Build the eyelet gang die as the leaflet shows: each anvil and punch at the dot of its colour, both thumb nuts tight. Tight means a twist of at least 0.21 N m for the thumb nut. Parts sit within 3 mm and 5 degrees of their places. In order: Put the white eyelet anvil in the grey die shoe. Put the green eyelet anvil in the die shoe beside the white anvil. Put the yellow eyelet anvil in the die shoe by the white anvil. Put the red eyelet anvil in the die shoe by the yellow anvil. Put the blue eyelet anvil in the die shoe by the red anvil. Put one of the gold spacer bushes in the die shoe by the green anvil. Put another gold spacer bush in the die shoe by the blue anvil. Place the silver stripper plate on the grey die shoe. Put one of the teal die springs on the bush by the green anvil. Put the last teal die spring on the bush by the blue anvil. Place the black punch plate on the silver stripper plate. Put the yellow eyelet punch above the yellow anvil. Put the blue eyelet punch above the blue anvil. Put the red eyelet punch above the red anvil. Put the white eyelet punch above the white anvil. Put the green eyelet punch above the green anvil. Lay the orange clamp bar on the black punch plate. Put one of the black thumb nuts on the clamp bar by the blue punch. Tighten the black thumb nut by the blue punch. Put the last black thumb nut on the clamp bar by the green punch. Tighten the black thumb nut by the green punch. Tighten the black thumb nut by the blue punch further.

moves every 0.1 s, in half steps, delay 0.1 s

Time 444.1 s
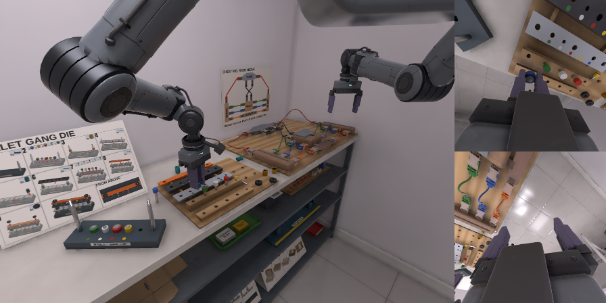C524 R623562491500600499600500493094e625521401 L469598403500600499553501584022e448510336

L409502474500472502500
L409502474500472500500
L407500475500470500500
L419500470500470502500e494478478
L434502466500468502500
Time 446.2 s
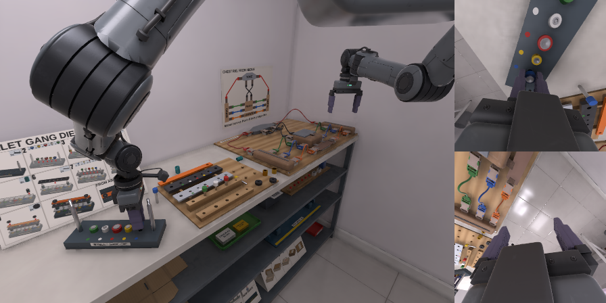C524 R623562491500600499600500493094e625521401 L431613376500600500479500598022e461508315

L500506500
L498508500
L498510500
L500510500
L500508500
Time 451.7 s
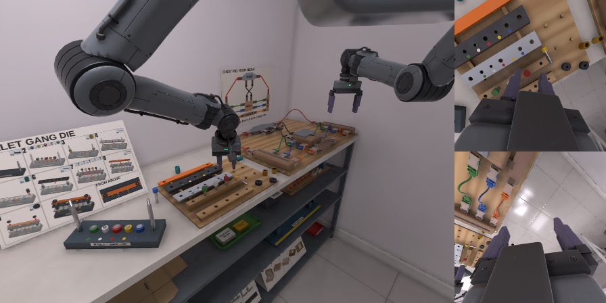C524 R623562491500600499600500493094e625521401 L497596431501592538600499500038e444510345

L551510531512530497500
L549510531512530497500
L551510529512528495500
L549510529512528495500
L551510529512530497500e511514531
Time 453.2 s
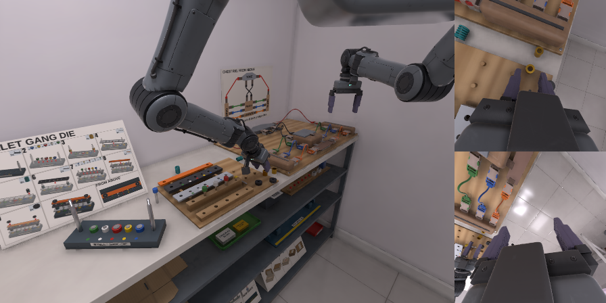C524 R624562491500600499600500493094e625521401 L533612456538579548579500438038e461525368

hold
hold
hold
L505508506
L509516509
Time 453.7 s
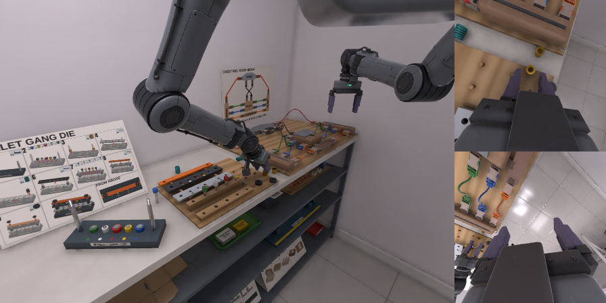C524 R623562491500600499600500493094e625521401 L533613456538579548579500439038e462525369

L511520513
L509522513
L505518512
L505512508
hold
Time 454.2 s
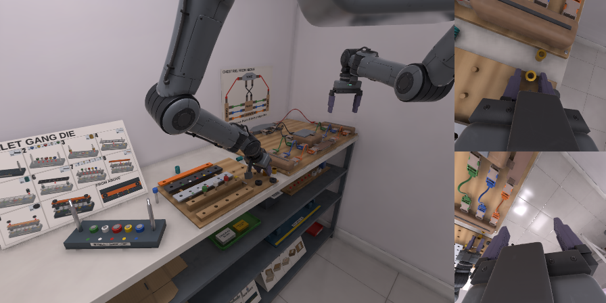C524 R623562491500600499600500493094e625521401 L536618459538579548579500439038e467528372

hold
L500500500
hold
L502500500500500500462
hold
L500500500
hold
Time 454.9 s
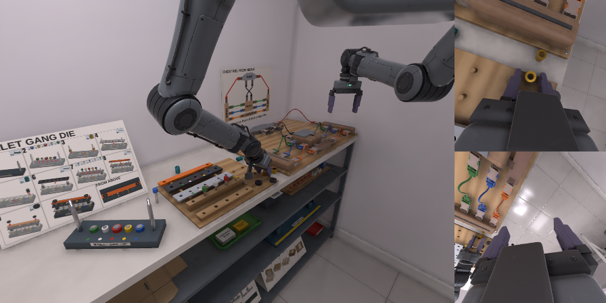C524 R623562491500600499600500493094e625521401 L536619460538579548579500439027e468528372

hold
hold
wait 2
L498480498
L498458498
L494434497
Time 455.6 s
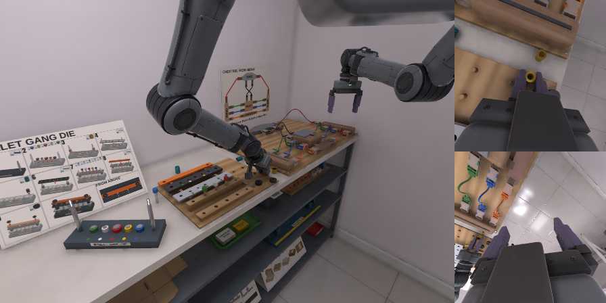C524 R624562491500600499600500493094e625521401 L536617459538579548579500439020e467527372

L487420489500496500500
L468426479500486500500
L451444469500478500500
L442464463500472500500
L438478462502468500500e463472449
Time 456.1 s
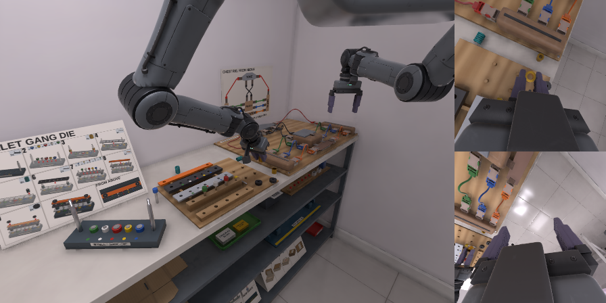C524 R623562491500600499600500493094e625521401 L529599455532579552584500446020e456521364

L438484462502468500500
L438486462500468500500
L438484462500468500500
L436484464500468500500
L436484462500468500500
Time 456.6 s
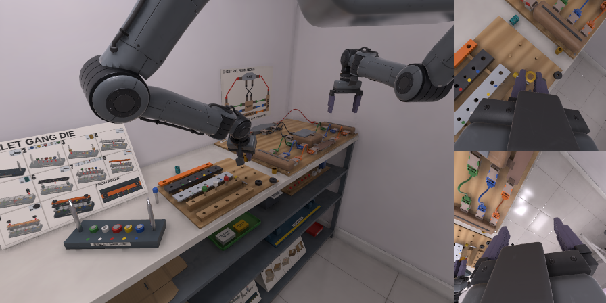C524 R624562491500600499600500493094e625521401 L512594444516579559597500474020e447514350

L436484458500468500500
L438484456500468500500
L438482458502468502500
L438482458502468502500
L436484458500468500500
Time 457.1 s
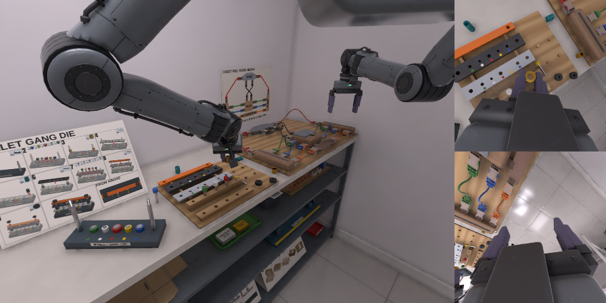C524 R623562491500600499600500493094e625521401 L494589432498579561600500504020e443505339

L434484458500468500500
L432484458500468502500e490470475
L430488458500468502500
L424492459500468500500
L420496461500468500500
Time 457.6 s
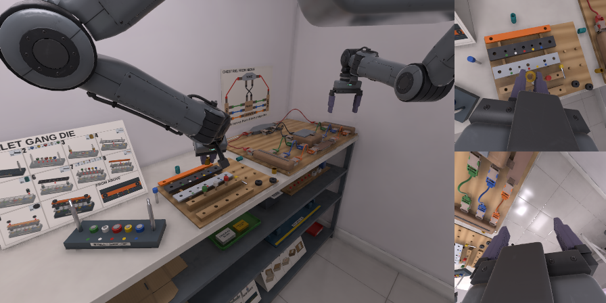C524 R623562491500600499600500493094e625521401 L476584421479579558594500534020e439497330

L418496464500468502500
L418498466500468502500
L418500464500468500500e485464489
L420498461500468500500
L424494461500470500500
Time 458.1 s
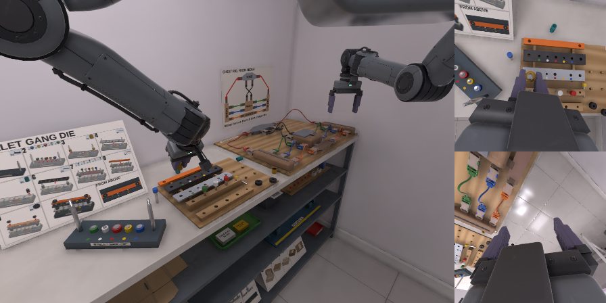C524 R623562491500600499600500493094e625522401 L451584409461579548578500563020e435485325

L438496466500474500500
L449498475500478500500
L454500478500480500500e546516439
L445498475498478502500e576532414
L433498466498472500500e575530427
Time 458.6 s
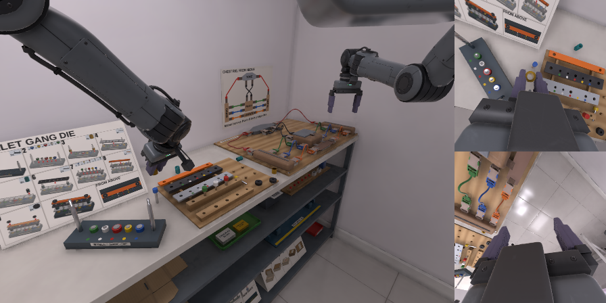C524 R623562491500600499600500493094e625522401 L437583402452579539563499578020e439482317

L421494467500470500500e569528445
L420494463500468500500e572536455
L424494461500468500500e575544467
L422494459500468502500e576552479
L422494459500468502500e574558493
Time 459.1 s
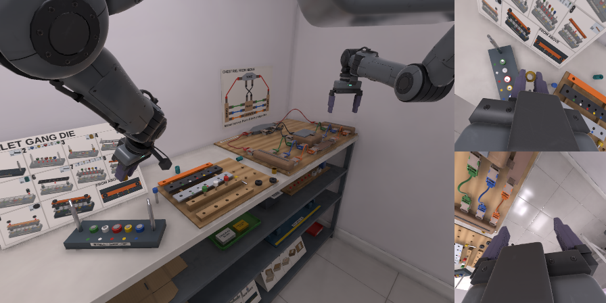C524 R623562491500600499600500493094e625521401 L417582392444579523538500592020e459492302

L424496459500468500500e561558508
L424496459500468500500
L422496459500470500500
L430504464500474500500
L447518473500480502500
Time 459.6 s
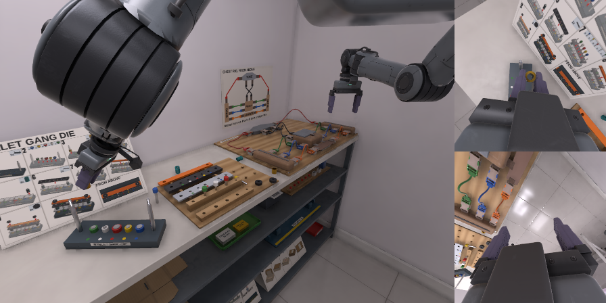C524 R623562491500600499600500493094e625521401 L395581380439579506509500600020e473506304

L466524483500488502500
L481524490
L491518495
hold
hold
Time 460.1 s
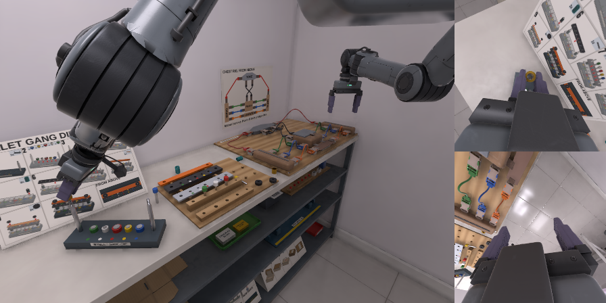C524 R623562491500600499600500493094e625521401 L386586375438579500499500600020e471509309

hold
L500506502
L500512502
L500516502
L500518500
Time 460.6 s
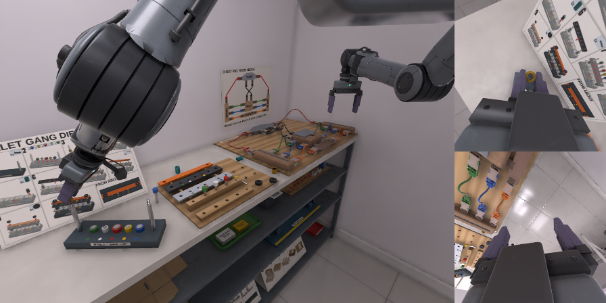C524 R623562491500600499600500493094e625521401 L387588376439579500499500600020e471509309

L500518500e490500505
L500518502
L500514500
L502514500
L500516500
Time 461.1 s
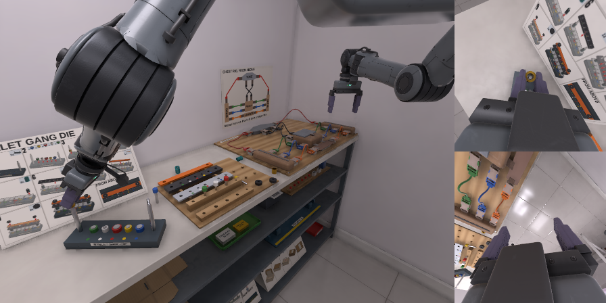C524 R623562491500600499600500493094e625521401 L387593376438579500499500600020e469510310

L498514500
hold
L498500500
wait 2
L498508500
L498520500
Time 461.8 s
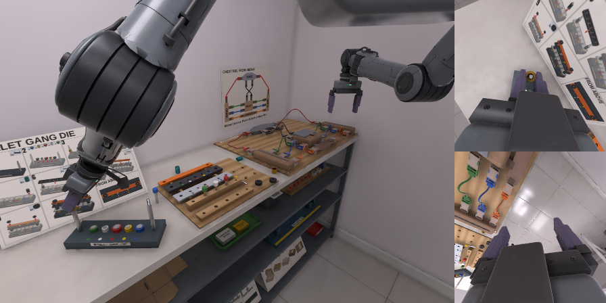C524 R624562491500600499600500493094e625521401 L387595376439579500499500600020e469510311

L498530500
L498534500
L496538500
L496540500
L498538500e490508519
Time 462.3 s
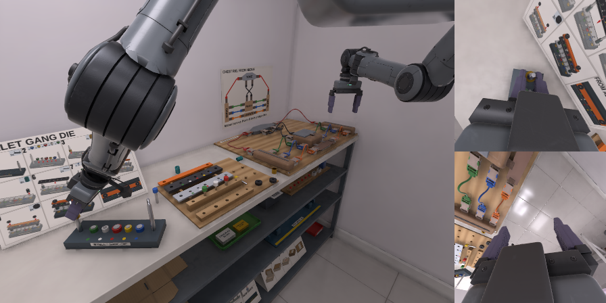C524 R624562491500600499600500493094e625521401 L387604376439579500499500600020e468513315

L498534500
L498528500
L498524500
L498520500
L498516500
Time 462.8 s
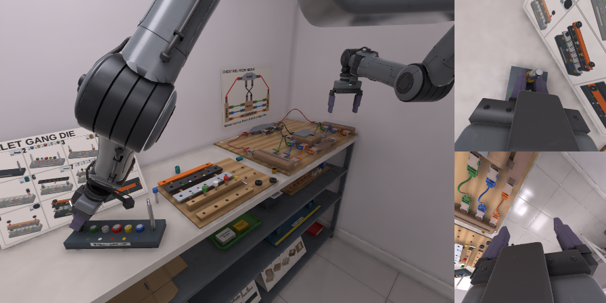C524 R624562491500600499600500493094e625521401 L387613376438579500499500600019e467515320

L500510500
L500506500
L500506500
hold
hold
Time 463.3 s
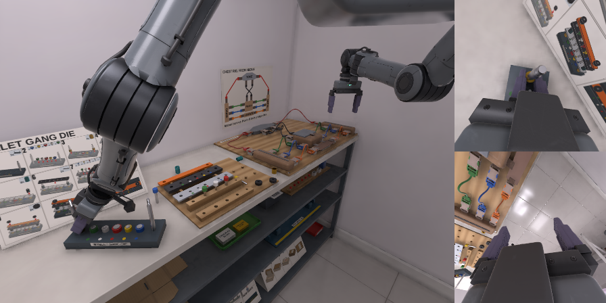C524 R623562491500600499600500493094e625521401 L387615376438578500499500600019e467516321

L500506498500500498519
hold
hold
hold
L500500502
hold
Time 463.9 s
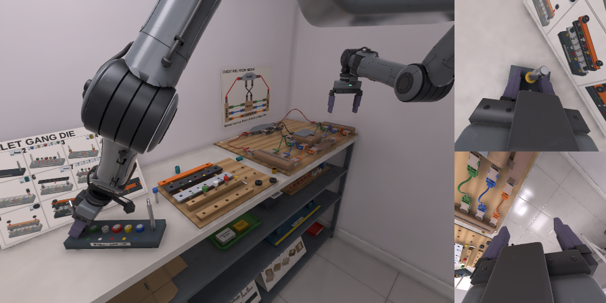C524 R623562491500600499600500493094e625521401 L387616376439579500499500600038e467517321

hold
hold
L502480500
L504456502
L506432499
L510418501500502500500e506470455
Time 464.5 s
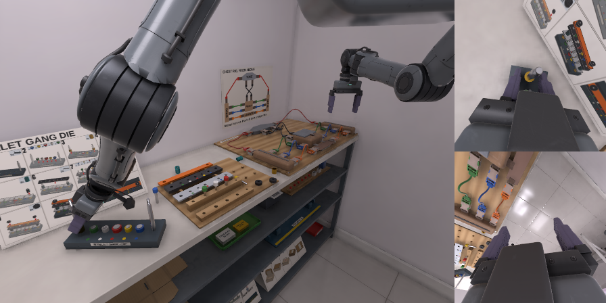C524 R623562491500600499600500493094e625521401 L387611376439579500499500600038e468515319

L516414502500504500500
L525418510500508500500
L546440524500518500500
L564462534500526500500e501466466
L574482539500530500500
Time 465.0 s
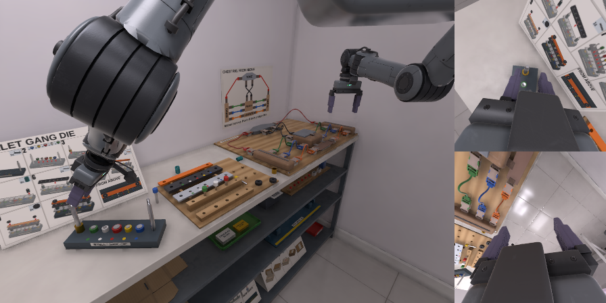C524 R623562491500600499600500493094e625521401 L396589380439579506510500600038e471505305

L574494543500532500500e506484481
L575502545500532500500e519500488
L574502543500532500500
L576500543500532500500
L579498545500534500500
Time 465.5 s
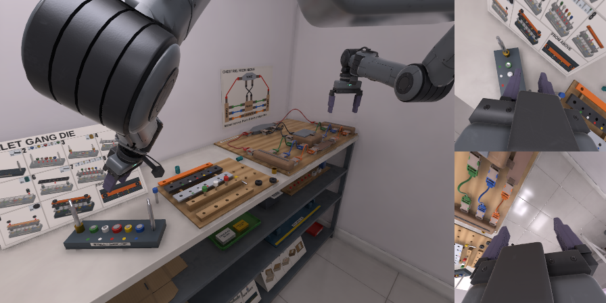C524 R624562491500600499600500493094e625522401 L414587390443579522536500593038e473503302

L581502547500532500500
L579504545500532500500
L578504543500532500500e487498507
L578502541500532500500
L578502541500532500500
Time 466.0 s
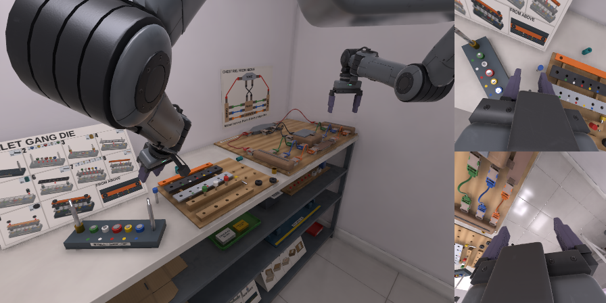C524 R623562491500600499600500493094e625521401 L438587403453579539565501576038e470502303

L576502541500532500500
L576500541502532498500
L578500541500534498500
L578498541500534500500
L578496543502532500500e484514524
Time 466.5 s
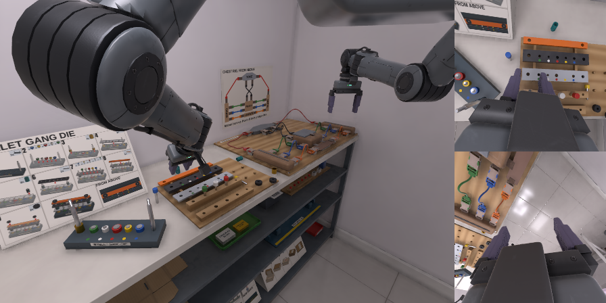C524 R623562491500600499600500493094e625521401 L457588414466579551584500555038e468504306

L580500541500532500500
L578504543500532500500
L576510541500532498500
L572514539500532498500
L572516539500532500500
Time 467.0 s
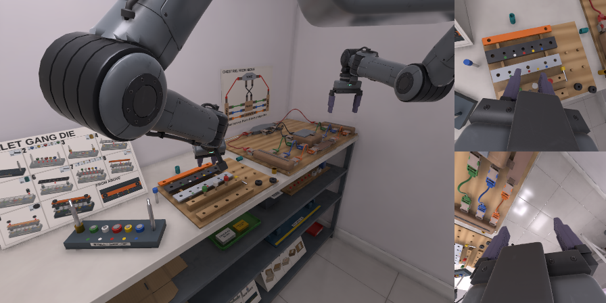C524 R624562491500600499600500493094e625521401 L479588425483579559596500527038e465510313

L574518539500532500500
L576518539500532498500
L574518539500532498500
L574518541500534500500
L576518539500534500500
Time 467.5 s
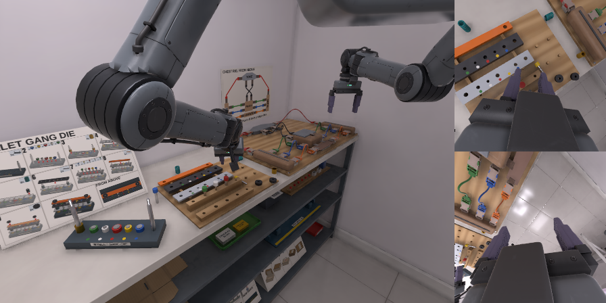C524 R623562491500600499600500493094e625521401 L499593437502579561600500497038e465517325

L574520539500532500500
L574520539500532500500
L574520539500532498500
L572520537498532498500
L572520537498532500500
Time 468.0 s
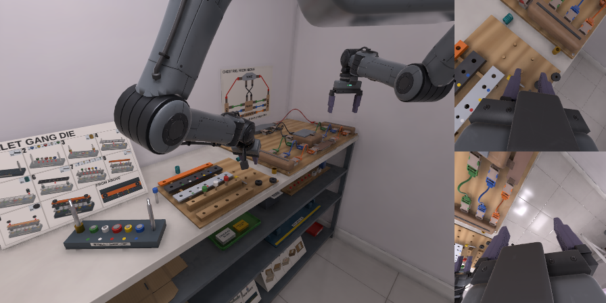C524 R623562491500600499600500493094e625521401 L522599449522579557593500463038e469527344

L572522539500532500500
L572528537500530500500
L566534536500526500500
L549540533500518498500
L529542527
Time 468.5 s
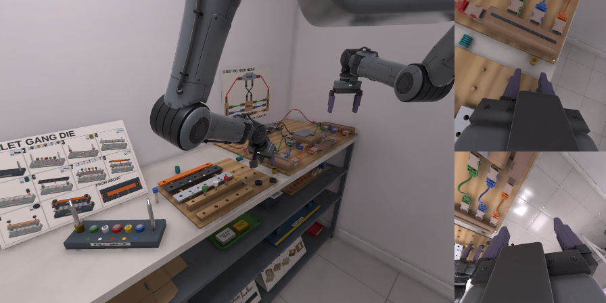C524 R623562491500600499600500493094e625521401 L539606458536579550581501441038e475532359

L516536519
L509526513
L505514506
hold
L500500498
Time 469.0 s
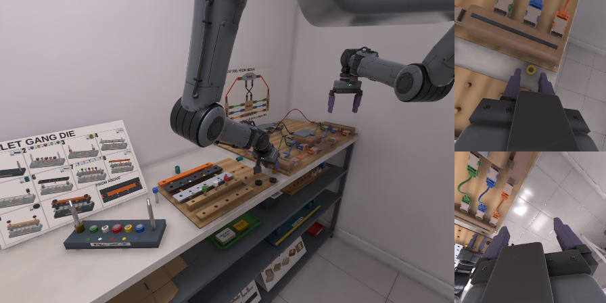C524 R623562491500600499600500493094e625521401 L544615463538579549579500438038e481534367

hold
L500502502
L505508506
L509516509
L511522513
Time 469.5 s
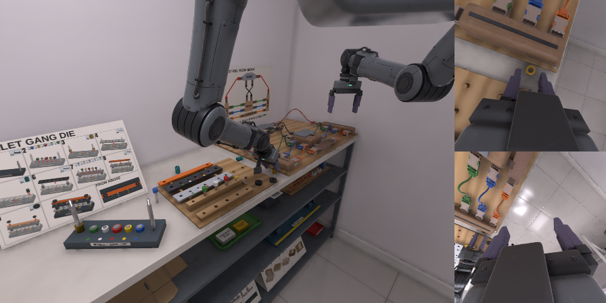C524 R623562491500600499600500493094e625521401 L545616464538579548579500439038e482534367

L511524513
L509520509
L507512507
L504506504
L502502500
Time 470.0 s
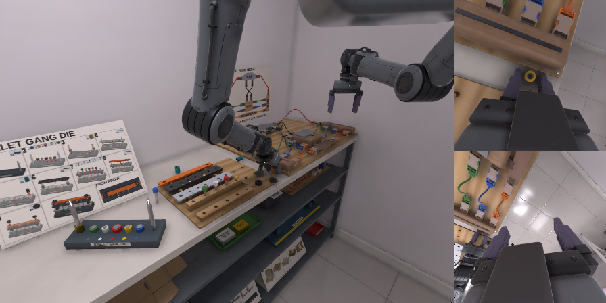C524 R623562491500600499600500493094e625521401 L547621467538579549579500439038e487534372

hold
hold
L500500500500500500462
hold
hold
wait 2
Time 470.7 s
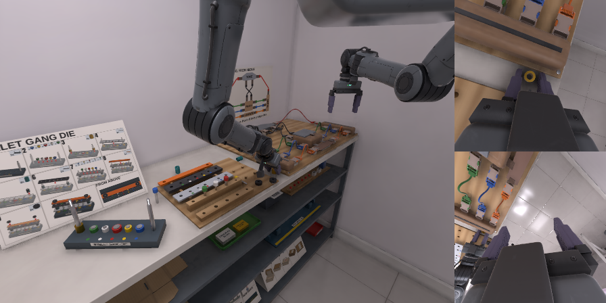C524 R623562491500600499600500493094e625521401 L548621467538579549579500439027e487534372

hold
hold
hold
L498480498
L496456496
L489436493
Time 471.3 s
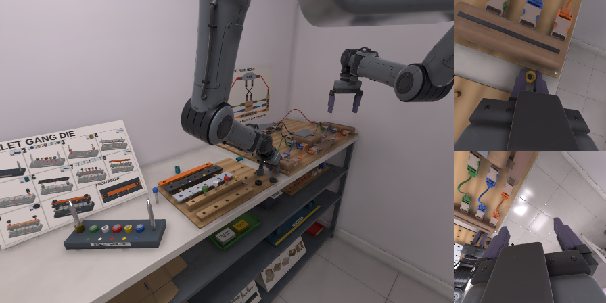C524 R624562491500600499600500493094e625521401 L547618466538579549579500439020e486534371

L485422489500496500500
L472424479500488500500
L457438468500480500500
L442460457500474500500
L435474452500468500500
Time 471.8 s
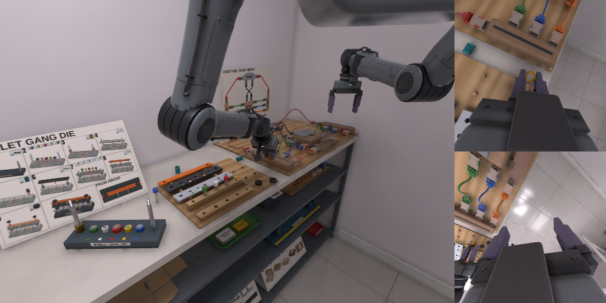C524 R623562491500600499600500493094e625521401 L538599459531579553587500450020e475531356

L433482448500466500500
L433482448502468500500
L433484448502468500500
L433484448500468502500
L431482450500468502500e482470441
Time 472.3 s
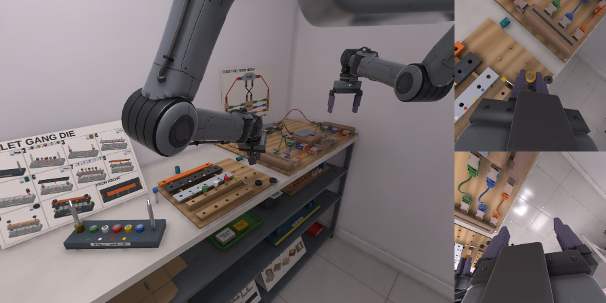C524 R623562491500600499600500493094e625521401 L519594444513579560598500479020e469525336

L433480450500468500500
L433482448500468500500
L433484448500466500500
L433484450500466502500
L433484450500468502500
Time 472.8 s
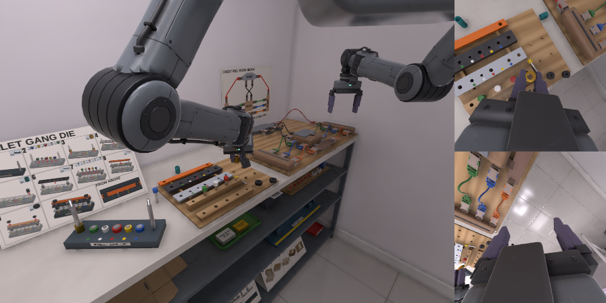C524 R623562491500600499600500493094e625521401 L500588430494579561600500510020e467516320

L435484450500468500500
L437486450500468500500
L443488451500468500500
L445492451500468502500
L447494453500468502500e519482468
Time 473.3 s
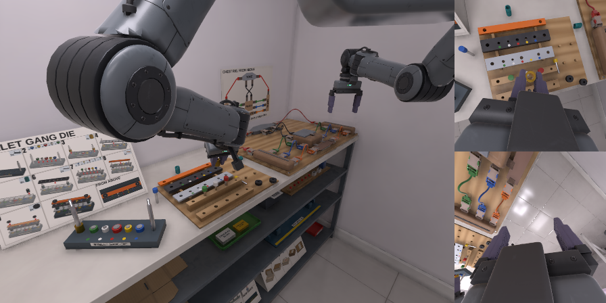C524 R623562491500600499600500493094e625521401 L485585418478579557593500536020e469509310

L447496453500468500500
L447496455500466500500
L449496455500468502500
L452496456500468502500
L449494455500468500500
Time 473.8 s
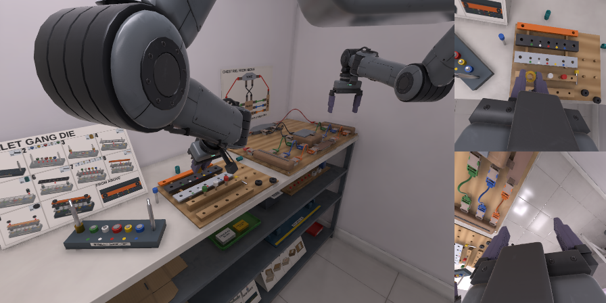C524 R624562491500600499600500493094e625521401 L471584405461579548578500563020e474504302

L449494455500468500500
L451494452500468500500
L451496452500468500500e515490487
L449494453500468500500
L449494455500468500500
